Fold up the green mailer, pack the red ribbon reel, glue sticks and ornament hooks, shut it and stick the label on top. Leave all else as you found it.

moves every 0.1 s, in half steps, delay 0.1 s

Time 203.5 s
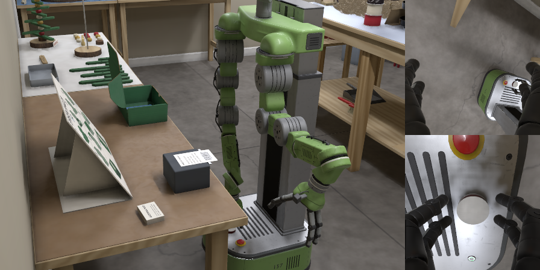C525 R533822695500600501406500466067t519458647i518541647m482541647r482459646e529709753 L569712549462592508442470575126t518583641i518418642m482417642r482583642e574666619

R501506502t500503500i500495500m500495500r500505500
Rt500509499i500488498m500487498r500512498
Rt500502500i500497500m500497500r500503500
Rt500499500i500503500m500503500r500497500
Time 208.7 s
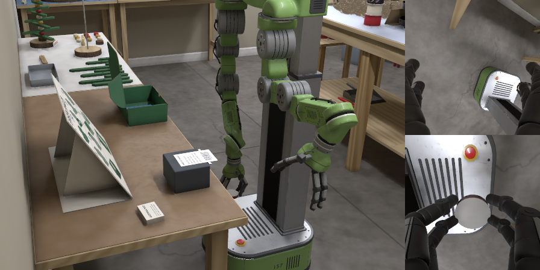C525 R533777695500600500406500466039t518472647i518527647m482531647r482469647e529673761 L569680549462592508442470575126t518583641i518418642m482417642r482583642e574634619

Rm500471491r500527492
hold
Rm500470490r500528491 B499498501
B497497501
Rr500529491 B496496501
Rm500469489r500529490 B496495501
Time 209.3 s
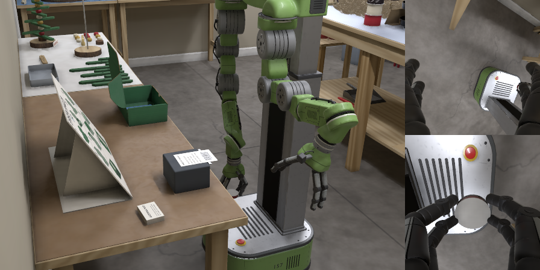C525 R533777696500600500406500466039t518472647i518527647m482531647r482469647e529673761 L570680550462592508442469575126t518583641i518418642m482417642r482583642e575634620

Rr500530490 B496494501
Rm500468489 B495493501
Rr500531490 B495493502
Rm500467489r500531489 B494493502
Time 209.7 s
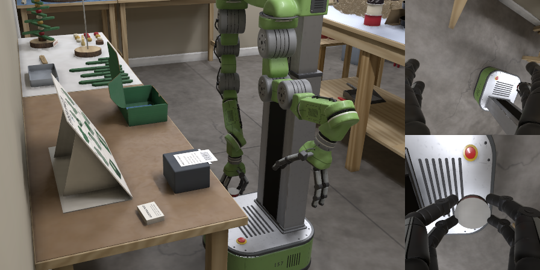C525 R535777699500600500406500465039t518472647i518527647m482530647r482469647e530673764 L571680553462592508441470575126t518583641i518418642m482417642r482583642e576634623

Rm500467488 B494492502
Rr500532489 B494492502
Rm500466488 L499498502 B494492502
Rr500533488 B493492502
